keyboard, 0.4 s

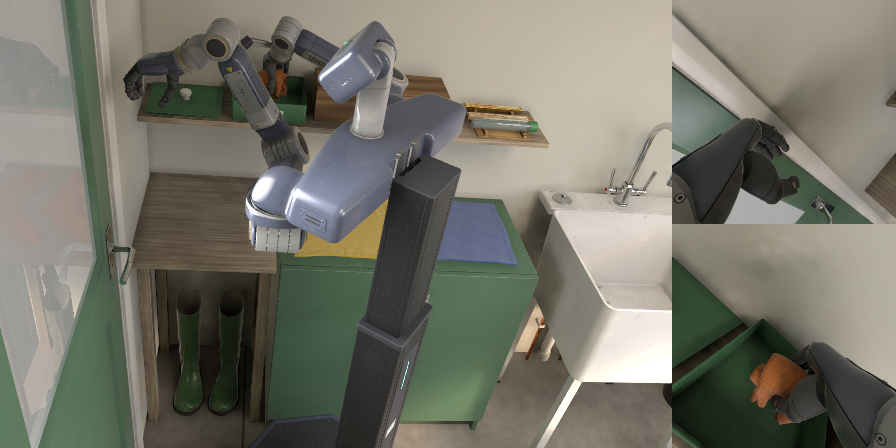R -88 876 1799, 0 100 0, -23 -1 97, 18, tips 15 28 125, 21 61 126, 4 61 125, -13 56 122, -28 56 109. L -322 706 1335, -26 96 6, 94 26 -22, 38, tips 15 -20 124, 21 -73 125, 4 -73 125, -13 -74 122, -28 -75 109. Base. Camera 2098, 7 60 80, 99 -12 0

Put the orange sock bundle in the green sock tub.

R> f39 s4 x15 L> x1
